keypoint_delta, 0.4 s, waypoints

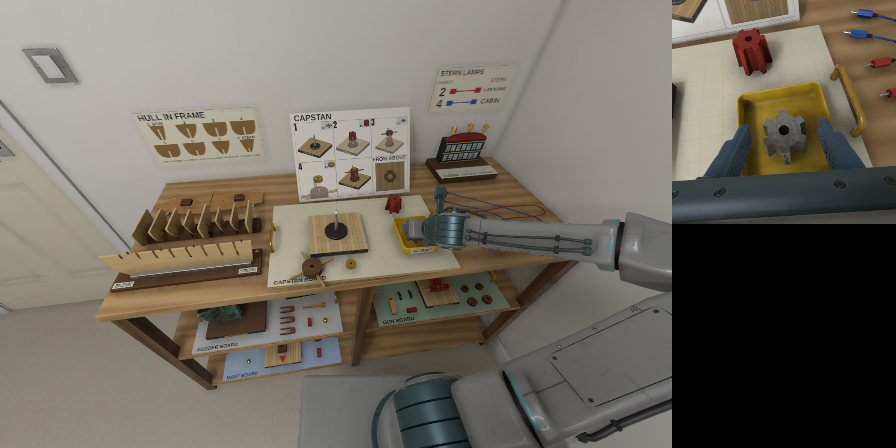R 243 545 533, -1 69 72, 100 -1 2, 67. Camera 613, 0 71 71, 100 0 0

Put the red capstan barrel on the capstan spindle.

R442460532533500515539500477
